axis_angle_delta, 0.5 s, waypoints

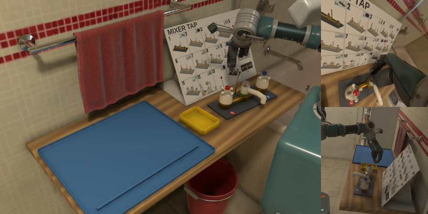R 441 -514 161, 0 0 -100, 45 -89 0, 7, tips 15 34 124, 24 55 126, 6 57 125, -10 43 56, -22 42 51. Base. Camera 49 486 698, 48 -67 -57, -81 -58 1

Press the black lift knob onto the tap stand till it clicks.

position: -1.0 -5.0 -2.4; rotation: -0.09 -0.07 -0.99 1.8; gripper: 0.0; thumb: 0.1 1.1 -0.3; index: -0.2 -0.6 -0.2; middle: 0.0 -0.5 -0.2; ring: 0.0 0.0 0.0; little: 0.1 -0.1 0.1
base: 0.0 0.0 0.0
